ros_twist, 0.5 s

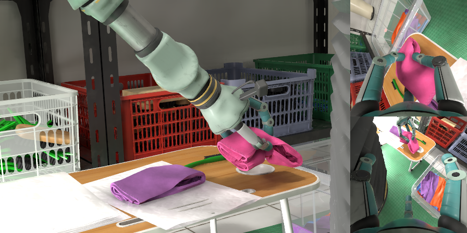R 356 -54 455, 18 87 -46, 91 -32 -25, 142, tips 0 -82 147, 71 41 147, -71 41 147. L 421 273 348, 51 -57 -65, -86 -39 -33, 19, tips 0 17 146, 14 -9 145, -16 -8 145. Camera -608 178 594, 95 24 -19, 24 -97 -5

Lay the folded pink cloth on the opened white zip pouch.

right_twist: {linear: {x: 0.000, y: 0.000, z: 0.000}, angular: {x: 0.00, y: 0.00, z: 0.00}}
right_gripper: {position: 0.142}
right_thumb: {thumb_x: 0.000, thumb_y: 0.000, thumb_z: 0.000}
right_index: {index_x: 0.000, index_y: 0.000, index_z: 0.000}
right_middle: {middle_x: 0.000, middle_y: 0.000, middle_z: 0.000}
left_twist: {linear: {x: -0.081, y: 0.081, z: 0.002}, angular: {x: 0.00, y: 0.00, z: 0.09}}
left_gripper: {position: 0.004}
left_thumb: {thumb_x: 0.000, thumb_y: 0.000, thumb_z: 0.000}
left_index: {index_x: 0.000, index_y: 0.000, index_z: 0.000}
left_middle: {middle_x: 0.003, middle_y: 0.000, middle_z: -0.002}
